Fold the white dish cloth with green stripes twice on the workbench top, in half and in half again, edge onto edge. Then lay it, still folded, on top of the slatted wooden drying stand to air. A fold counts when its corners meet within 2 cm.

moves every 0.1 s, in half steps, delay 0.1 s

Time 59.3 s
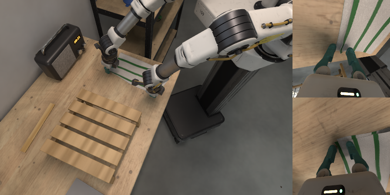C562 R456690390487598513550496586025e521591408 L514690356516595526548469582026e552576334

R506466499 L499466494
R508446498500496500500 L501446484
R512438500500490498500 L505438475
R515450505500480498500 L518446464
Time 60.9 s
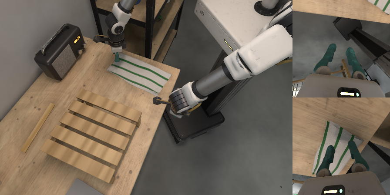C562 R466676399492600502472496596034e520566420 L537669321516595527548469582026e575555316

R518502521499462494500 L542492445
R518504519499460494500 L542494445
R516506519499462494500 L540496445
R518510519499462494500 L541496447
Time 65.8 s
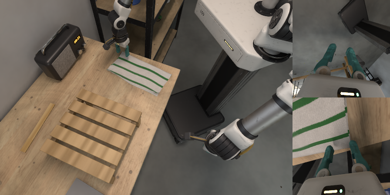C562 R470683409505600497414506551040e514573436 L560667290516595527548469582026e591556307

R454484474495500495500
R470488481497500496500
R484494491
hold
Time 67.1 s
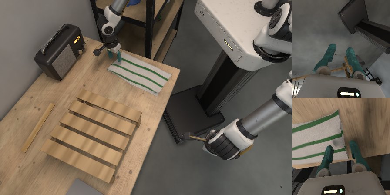C562 R463688404508600495414510551040e512585434 L560667290516595527548469582026e591556307

R504520499500502500490
R507510497498500500500
R511506496498500498480
R517506493497500496500
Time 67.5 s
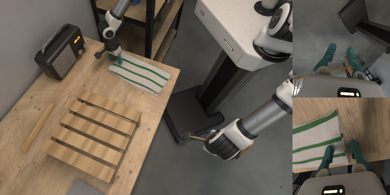C562 R463692404508600495415509552035e512587433 L560667290516595527548469582026e591556307

R519504490497500494486
R520506488494500491500
R517502491492500489490
R515504493
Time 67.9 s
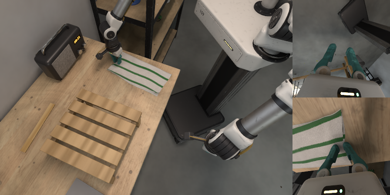C562 R466692403512599493415514552005e512588434 L560667290516595527548469582026e591556307

hold
hold
R502502502500500498500
hold
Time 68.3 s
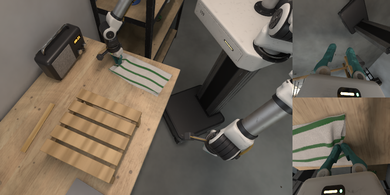C562 R467692402514599491416517551000e512589434 L560667290516595527548469582026e591556307

hold
hold
R504494501500500502500
R506486501503500504500
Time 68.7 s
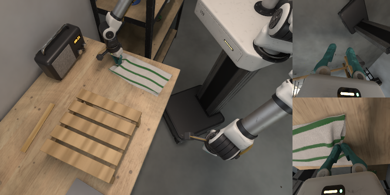C562 R467692402514599491416517551000e512588434 L560667290516595527548469582026e591556307

R506470501506500509500
R506456501506500511500
R508448498507500513500
R508450498506500511500
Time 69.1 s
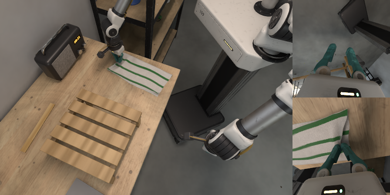C562 R468685401507600495415509552000e513578432 L560667290516595527548469582026e591556307

R506462499506500509500
R504474499505500505500
R502486500
R502494502
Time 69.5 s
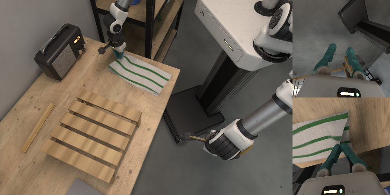C562 R469679401503600498415503552000e515571431 L560667290516595527548469582026e591556307

hold
hold
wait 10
R497508505500500502500
R491518508501500504500
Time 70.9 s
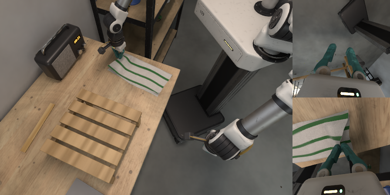C562 R468680401502600499415503552000e515572430 L560667290516595527548469582026e591556307

R486528513503498504500
R483534516503498504500
R483534516
R484530513
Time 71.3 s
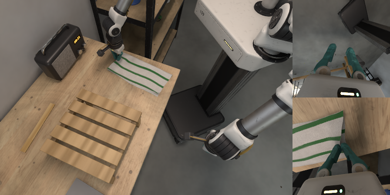C562 R465686403501600500414501551000e513578430 L560667290516595527548469582026e591556307

R488522510
R492516510500500502540
hold
hold
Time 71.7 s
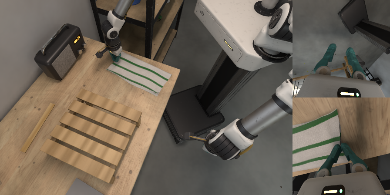C562 R463690405500600500414500551000e513583430 L560667290516595527548469582026e591556307

hold
hold
hold
hold
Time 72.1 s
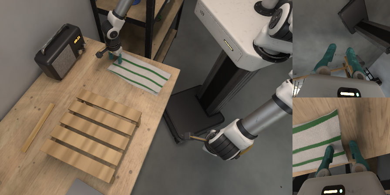C562 R463690405500600500414500551040e513583430 L560667290516595527548469582026e591556307

R506490499498500498500
R509482496497500496500
R511476496497500494500
R511476496497500494500
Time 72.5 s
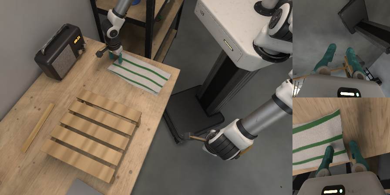C562 R464688404502600499414502551040e513580431 L560667290516595527548469582026e591556307

R508484498
hold
hold
hold
R502506502
